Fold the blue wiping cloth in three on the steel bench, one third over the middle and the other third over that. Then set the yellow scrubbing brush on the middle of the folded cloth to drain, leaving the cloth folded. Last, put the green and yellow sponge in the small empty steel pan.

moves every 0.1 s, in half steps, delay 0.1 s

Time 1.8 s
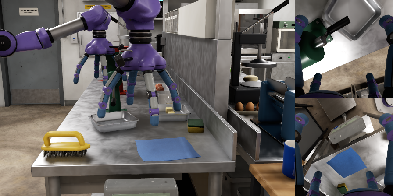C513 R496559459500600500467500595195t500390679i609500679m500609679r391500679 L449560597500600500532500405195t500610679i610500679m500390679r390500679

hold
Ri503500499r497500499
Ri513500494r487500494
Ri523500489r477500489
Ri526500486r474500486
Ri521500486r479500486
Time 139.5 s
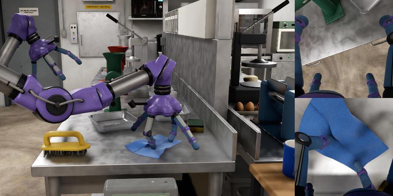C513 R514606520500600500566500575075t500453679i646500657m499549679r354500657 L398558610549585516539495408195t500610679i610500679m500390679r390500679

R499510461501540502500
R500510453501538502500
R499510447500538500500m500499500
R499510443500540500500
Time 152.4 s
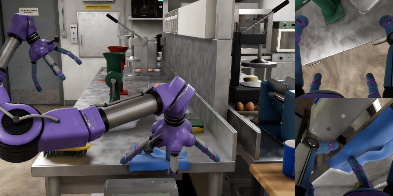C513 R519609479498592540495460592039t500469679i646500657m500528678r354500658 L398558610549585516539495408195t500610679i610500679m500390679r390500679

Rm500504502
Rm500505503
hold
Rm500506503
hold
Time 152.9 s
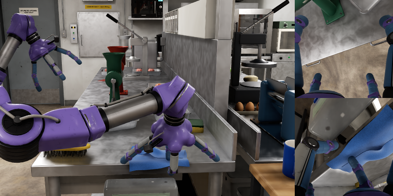C513 R519609480498592540495460592039t500469679i646500657m500528678r354500658 L398558610549585516539495408195t500610679i610500679m500390679r390500679

Rm500506503
R498506501m500505502
R499506498503500501500t500505500m500495500
R503504492514500502500m500493499
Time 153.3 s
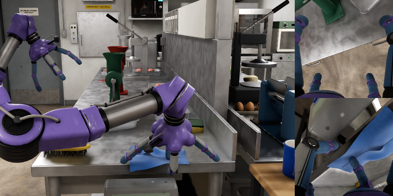C513 R519609480498592540495460592044t500469679i646500657m500533680r354500658 L398558610549585516539495408195t500610679i610500679m500390679r390500679

R506502488525500501500t500505500m500497499
R506502488531500501500t500502499m500494497
R505502491534500502500t500501500m500497499
R506504490534500502500t500502499i499500501m500495498r501500501
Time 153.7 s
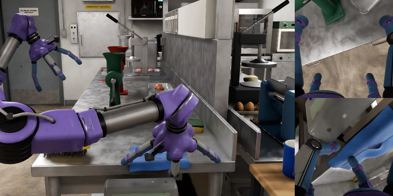C513 R519610479497585553495447584033t500475679i646500657m500528679r354500658 L398558610549585516538495408195t500610679i610500679m500390679r390500679

R506504490532500502500t500506497i495500505m500492496r505500504
R505504491532502502500t500509496i492500506m500487494r507500506
R504504494527502500500i492500506m500489495r508500506
R503504496515500499500t500504498i492500506r508500506
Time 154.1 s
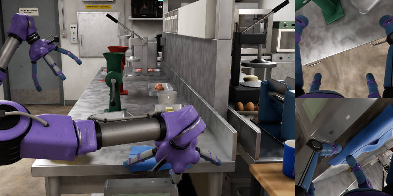C513 R520610478496570572496428569018t500481676i641500661m500519675r358500661 L398558610549585516539495408195t500610679i610500679m500390679r390500679

R502500499t500493503i508500494m500509505r494500495
Rt500492504m500511506r491500493
hold
hold
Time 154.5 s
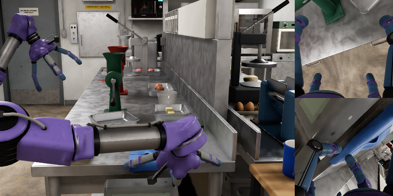C513 R521610477496565576496424564022t500478677i643500660m500520677r357500660 L398558610549585516539495408195t500610679i610500679m500390679r390500679

R502500508494500501500m500501501
R504500513487500500500
R504500518
R501500517496502500500
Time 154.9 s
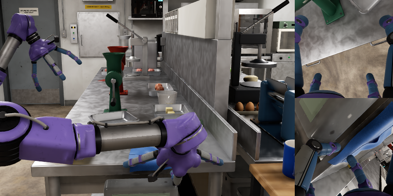C513 R521610478496567574496426567028t500476678i646500658m500524679r354500658 L398558610549585516539495408195t500610679i610500679m500390679r390500679

R501502517
R500502518
hold
hold
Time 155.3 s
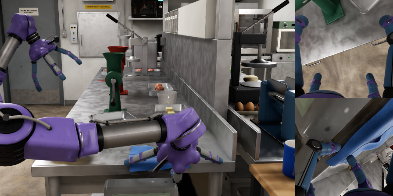C513 R521611482496569572497428569028t500476678i646500658m500524679r354500658 L398558610549586516539495408195t500610679i610500679m500390679r390500679

hold
hold
hold
R501498497503500501500t500504500m500495500
R502496495504500500500
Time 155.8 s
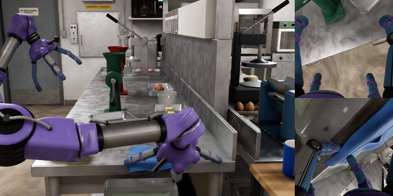C513 R521611482496569572497428569028t500476678i646500658m500524679r354500658 L398558610549585516539495408195t500610679i610500679m500390679r390500679

R501494493506500499500t500504500m500495500
R498494492507500501500t500504500m500495500
R498496492507500501500t500504500m500495500
R501498493507500501500t500504501m500494500
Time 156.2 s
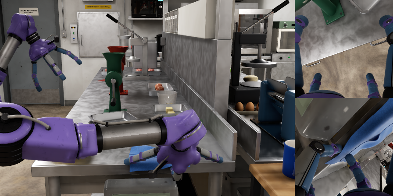C513 R521610481496567574497426567019t500481678i646500658m500519679r354500658 L398558610549585516539495408195t500610679i610500679m500390679r390500679

R501496493507500501500t500504500m500494499
R501494493506500499500t500505500m500494500
R500498496504500500500t500505500m500494500
Rt500505500m500495500
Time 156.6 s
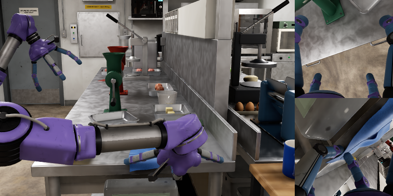C513 R521608480496563578497422563005t500487679i646500658m500512679r354500658 L398558610549585516539495408195t500610679i610500679m500390679r390500679

Rt500505500m500493501
R500500500t500507499m500492500
Rt500509499m500496498
Rm500494496
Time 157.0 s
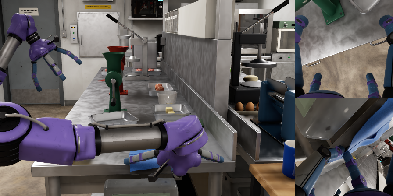C513 R521608480496562579497421562001t500489681i646500658m500509683r354500658 L398558610549585516539495408195t500610679i610500679m500390679r390500679

Rt500510494i499500501m500485493r501500501
R500502500t500512492i495500504m500477490r505500505
Rt500514490i491500508m500474487r509500508
Rr508500507
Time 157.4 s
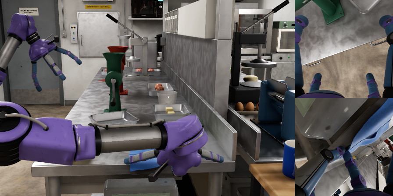C513 R521608480496561579497421561000t500491682i644500659m500508683r356500659 L398558610549585516539495408195t500610679i610500679m500390679r390500679

Ri492500506r508500506
R498502501493500499500i492500506m500478488r508500506
R497490504481498498500i492500506r506500504
R497480508471498499500i493500505
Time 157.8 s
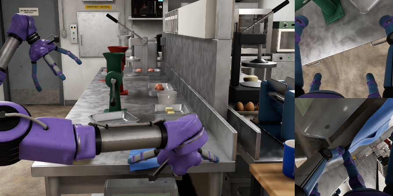C513 R521607480496562578497422562000t500490681i634500668m500507682r368500669 L398558610549585516539495408195t500610679i610500679m500390679r390500679

R499474512464498499500i498500502
R498472514463500498500r498500499
R500472518463500498500
R499474521463500498500
